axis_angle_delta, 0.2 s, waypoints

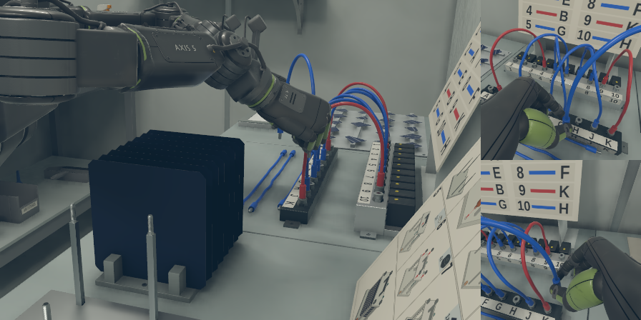R 596 -114 156, 21 61 -76, 94 -33 -1, 0, tips 15 36 124, 16 56 125, 7 45 63, -10 42 56, -22 41 51. L 556 44 147, 22 -58 -79, -93 -36 1, 0, tips 16 -37 124, 16 -58 126, 7 -45 63, -10 -43 56, -22 -42 51. Base. Camera 475 -964 391, 1 95 -31, 100 0 2

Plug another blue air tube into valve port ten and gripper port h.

right position: 3.3 -0.7 -0.8; rotation: 0.23 -0.26 -0.94 1.0; gripper: 0.0; thumb: 0.2 1.5 -0.6; index: 0.2 -1.5 -0.5; middle: 0.0 0.0 0.0; ring: 0.0 0.0 0.0; little: 0.1 -0.1 0.0
left position: 1.0 -1.1 -1.2; rotation: 0.01 0.02 1.00 9.5; thumb: 0.1 -1.5 -0.5; index: 0.3 1.5 -0.5; middle: 0.0 0.0 0.0; ring: 0.0 0.0 0.0; little: 0.1 0.1 0.1
base: 0.0 0.0 0.0
